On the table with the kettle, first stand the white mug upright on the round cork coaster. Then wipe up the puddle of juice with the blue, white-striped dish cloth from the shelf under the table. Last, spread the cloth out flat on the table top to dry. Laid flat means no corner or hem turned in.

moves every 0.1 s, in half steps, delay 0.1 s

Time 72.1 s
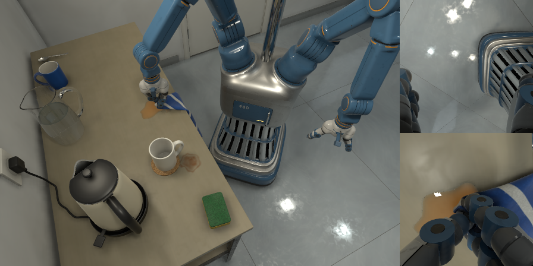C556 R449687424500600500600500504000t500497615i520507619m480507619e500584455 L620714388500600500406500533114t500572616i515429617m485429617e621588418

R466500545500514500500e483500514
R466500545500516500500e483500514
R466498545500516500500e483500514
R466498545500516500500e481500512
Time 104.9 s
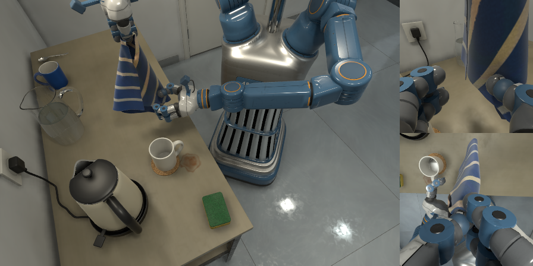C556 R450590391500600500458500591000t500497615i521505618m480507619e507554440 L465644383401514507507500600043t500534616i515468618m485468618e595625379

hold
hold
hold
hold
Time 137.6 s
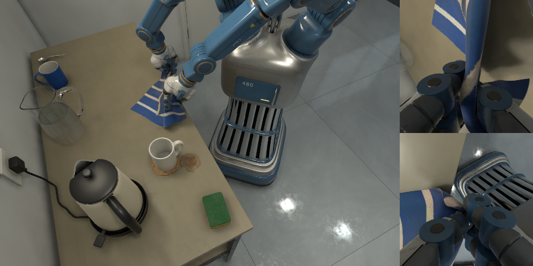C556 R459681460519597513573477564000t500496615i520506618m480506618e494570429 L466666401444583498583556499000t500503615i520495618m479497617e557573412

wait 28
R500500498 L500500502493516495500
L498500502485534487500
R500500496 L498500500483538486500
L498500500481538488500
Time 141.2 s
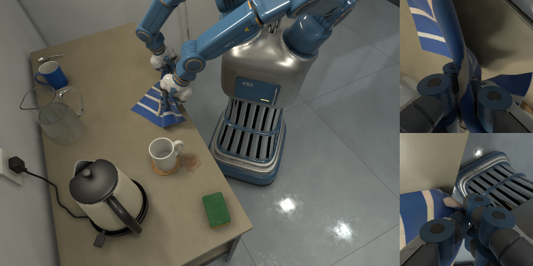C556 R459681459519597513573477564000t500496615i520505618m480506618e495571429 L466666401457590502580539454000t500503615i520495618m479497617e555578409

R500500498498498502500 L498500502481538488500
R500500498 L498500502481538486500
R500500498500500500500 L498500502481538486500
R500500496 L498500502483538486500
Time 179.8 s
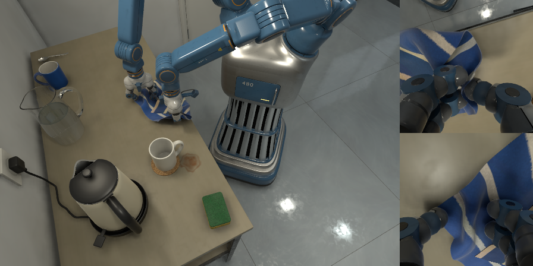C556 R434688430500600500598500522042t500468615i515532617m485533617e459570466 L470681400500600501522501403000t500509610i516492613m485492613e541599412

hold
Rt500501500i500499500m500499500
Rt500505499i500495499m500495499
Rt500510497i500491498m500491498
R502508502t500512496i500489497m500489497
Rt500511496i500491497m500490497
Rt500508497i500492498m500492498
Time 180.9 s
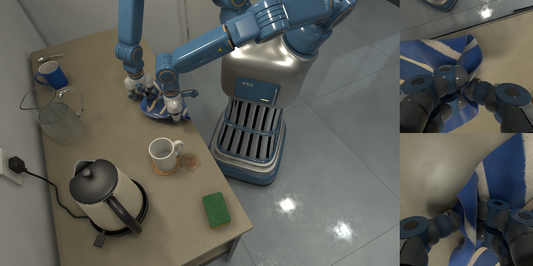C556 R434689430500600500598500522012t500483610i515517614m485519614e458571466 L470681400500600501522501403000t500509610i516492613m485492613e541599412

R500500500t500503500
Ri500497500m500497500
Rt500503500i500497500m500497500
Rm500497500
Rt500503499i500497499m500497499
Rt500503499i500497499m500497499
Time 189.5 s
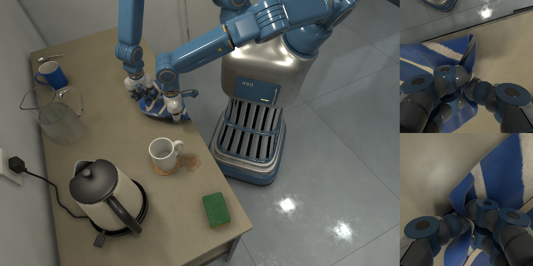C556 R434690430500600500598500522000t500492610i515508614m485509613e458571466 L470681400500600501522501403000t500509610i516492613m485492613e541599412

R509436507500504500500 L505456506498502500500
R515422515498506500500t500505497i499495497 L509446511498506498500i499504498m500503498
R520426522498510500500m501496498 L511446513500508498500t500496498m500504498
R523432530500516500500 L509448515500512500500
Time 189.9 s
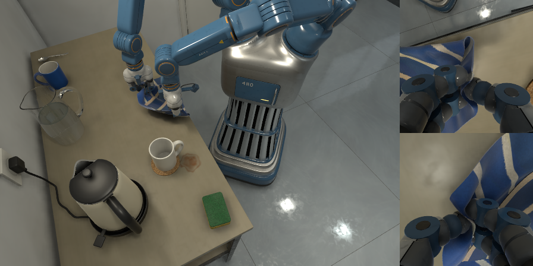C556 R436678432500600500598500519000t500493610i516508613m484509613e463563472 L471673401500600500520500402000t500509611i516492613m485492614e543593413

R529436535500520500500 L512450519500518500500
R534438541502520500500 L516450521500520500500i499505498
R536440543502520500500i499495497 L516450521500520500500t500496497
R538444543500520498500 L516452521500520500500
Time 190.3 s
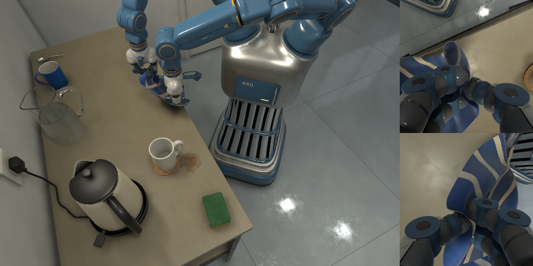C556 R442663440499600500600501506000t500493611i516508614m484509614e474552481 L473661405500600499508499400000t500509611i517492614m484492614e547584413

R540448543500522498500t500504497 L520456524500520498500t500495497m500504497
R544456546504524496500 L527460528500524498500
R549462548505524491500 L529464530500526500500i498505497
R553468547505524491500 L531468531502526500500m501505498
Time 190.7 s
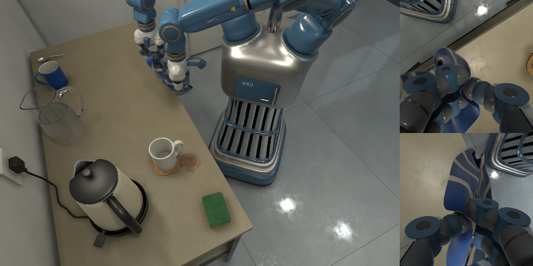C556 R451652450501600500599499488000t500493611i516508614m484509614e486544493 L478652410500600499491499400000t500509611i517493614m484492613e552576414

R554472547505522491500 L533470533502526500500
R548476542505520491500 L531474527500524500500
R537480533505516493500 L524480522500520500500t500495497m501505497
R520490518504510496500 L513490513
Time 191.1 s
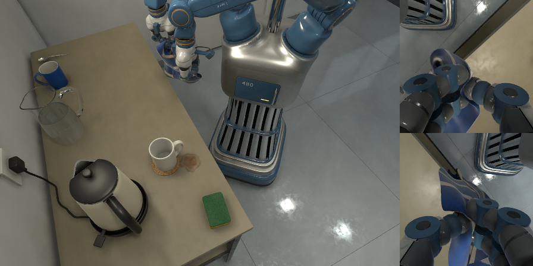C556 R462645460507600503596494471000t500493611i516508614m484509614e497540502 L485645417500600499472499404000t500509611i517493614m484493614e559569414

hold
R500500500
Lt500494496i498506496
hold
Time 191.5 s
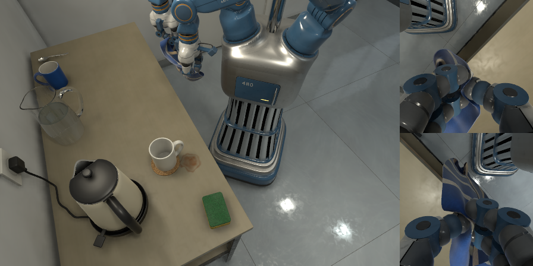C556 R465644462509599505594493467000t500493611i516508614m484509614e499540504 L486644418500600500468500405000t500509611i517493614m484493614e561567414

hold
hold
hold
hold
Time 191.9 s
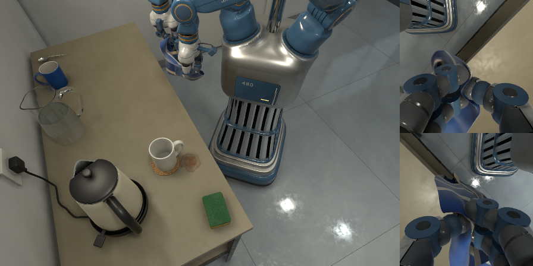C556 R465644462509599505594493467000t500493611i516508614m484509614e499540504 L486644418500600500468500405000t500508611i517493614m484493614e560567414

hold
hold
hold
hold
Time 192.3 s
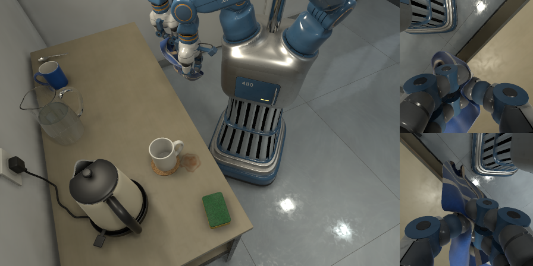C556 R465644462509599505594493467000t500493611i516508614m484509614e499540504 L486644418500600500468500405000t500508611i517493614m484493614e560567414

hold
hold
hold
hold
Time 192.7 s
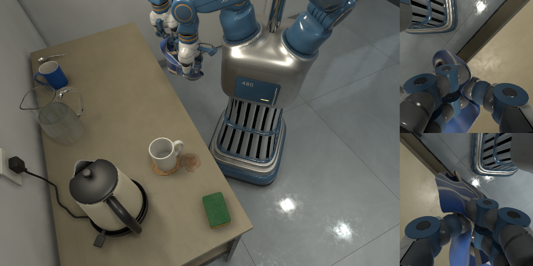C556 R465644462509599505594493467000t500493611i516508614m484509614e499540504 L486644418500600500468500405000t500508611i517493614m484493614e560567414

hold
hold
hold
hold
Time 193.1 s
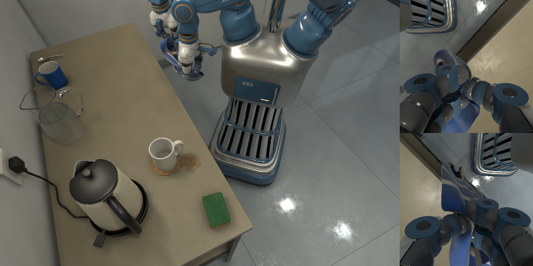C556 R465644462509599505594493467000t500493611i516508614m484509614e499540504 L486644418500600500468500405000t500508611i517493614m484493614e560567414

hold
hold
hold
hold
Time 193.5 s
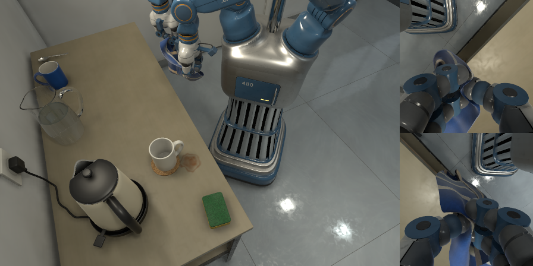C556 R465644462509599505594493467000t500493611i516508614m484509614e499540504 L486644418500600500468500405000t500508611i517493614m484493614e560567414

hold
hold
hold
hold
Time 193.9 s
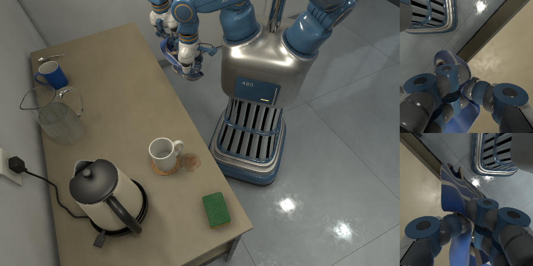C556 R465644462509599505594493467000t500493611i516508614m484509614e499540504 L486644418500600500468500405000t500508611i518493614m484493614e560567414

hold
hold
hold
hold
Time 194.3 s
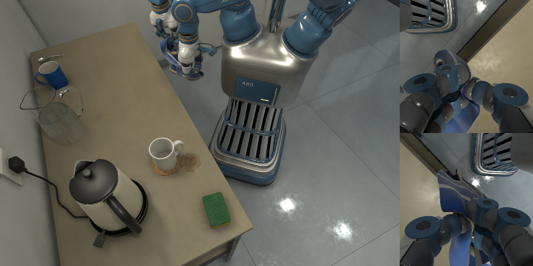C556 R465644462509599505594493467000t500493611i516508614m484509614e499540504 L486644418500600500468500405000t500508611i518493614m484493614e560567414

hold
hold
hold
hold
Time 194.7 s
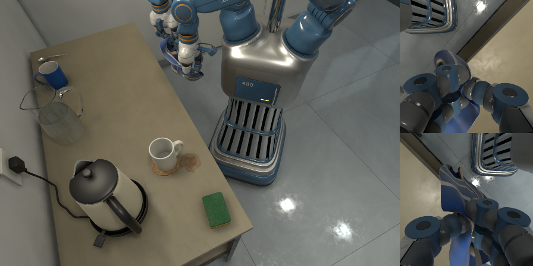C556 R465644462509599505594493467000t500493611i516508614m484509614e499540504 L486644418500600500468500405000t500508611i518493614m484493614e560567414

hold
hold
hold
hold
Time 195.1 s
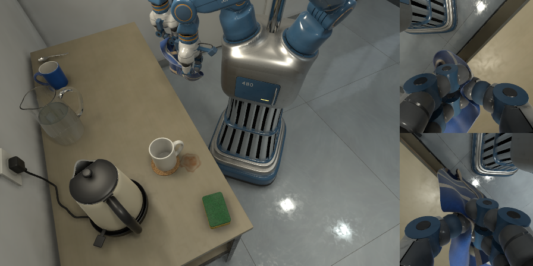C556 R465644462509599505594493467000t500493611i516508614m484509614e499540504 L486644418500600500468500405000t500508611i518493614m484493614e560567414

hold
hold
hold
hold
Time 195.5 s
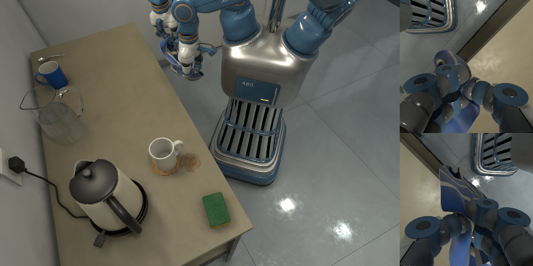C556 R465644462509599505594493467000t500493611i516508614m484509614e499540504 L486644418500600500468500405000t500508611i518493614m484493614e560567414

hold
hold
hold
hold
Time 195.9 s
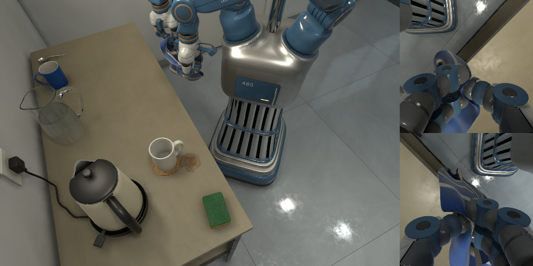C556 R465644462509599505594493467000t500493611i516508614m484509614e499540504 L486644418500600500468500405000t500508611i518493614m484493614e560567414

hold
hold
hold
hold
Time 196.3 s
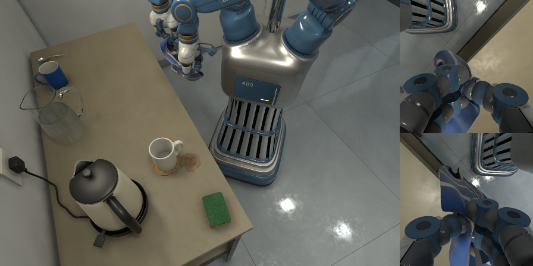C556 R465644462509599505594493467000t500493611i516508614m484509614e499540504 L486644418500600500468500405000t500508611i518493614m484493614e560567414

hold
hold
hold
hold
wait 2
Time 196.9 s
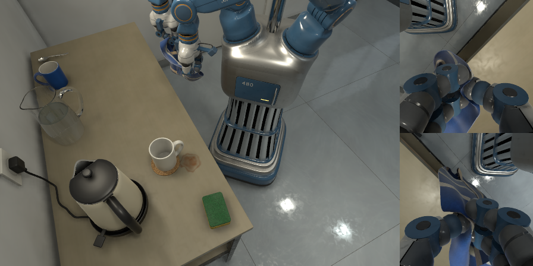C556 R465644462509599505594493467000t500493611i516508614m484509614e499540504 L486644418500600500468500405000t500508611i518494614m484493614e560567414

hold
hold
hold
hold
hold
hold
hold
hold
hold
Li497505497
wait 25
R500498504498476498500 L502498500500526500500
R501496506496450496500 L504496498500550500500
R503494506494444497500 L506496497500556500500
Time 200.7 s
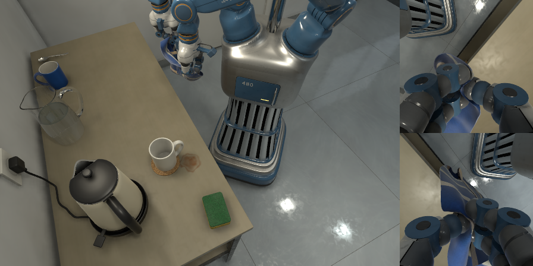C556 R465644463509599505598492480000t500493611i516508614m484509614e499540504 L487644418500600500455500411000t500508611i518494614m484493614e561567413

R503494506494444499500 L506498499500556500500
R503496506494444499500 L506498499500556500500
R502496504496444496500 L506496499500556498500
R501496506496444496500 L504496498500556498500
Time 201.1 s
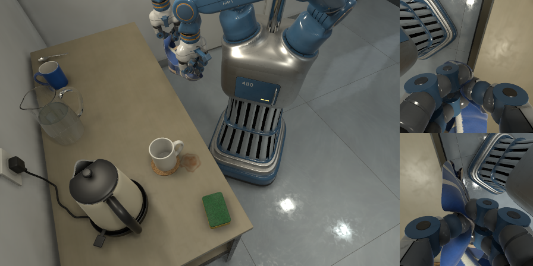C556 R465643464510599504597490524000t500493611i516508614m484509614e500540506 L488643418500600500422500438000t500508611i518494614m484493614e562569410

R501496506496448498500 L504496498500552500500
R502498504496468498500 L504498500500530500500
L502500500500510500500
L500500500
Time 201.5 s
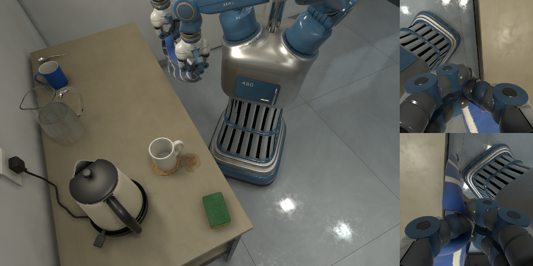C556 R466642465510599504585489552000t500493611i516508614m484509613e500540507 L489642417501600500407500464000t500508611i518494614m483493614e563571408

hold
hold
hold
hold
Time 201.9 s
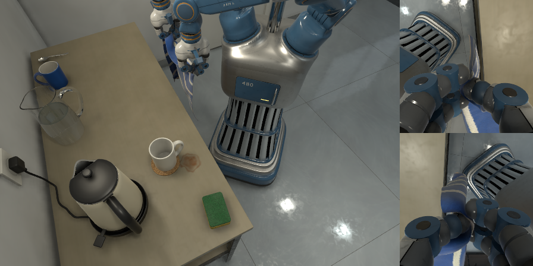C556 R466642465510599504585489552000t500493611i516508614m484509613e500540507 L489643417501600500407500464000t500508611i518494614m483493614e563571408

hold
hold
hold
hold
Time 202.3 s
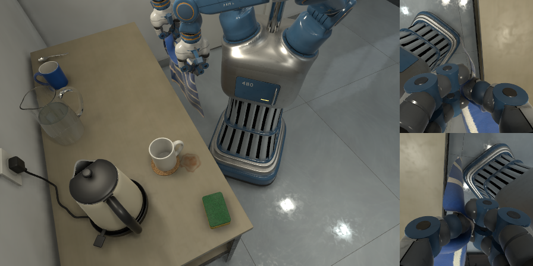C556 R466643465510599504585489552000t500493611i516508614m484509613e500540507 L489643417501600500407500464000t500508611i518494614m483493614e563571408

hold
hold
hold
hold
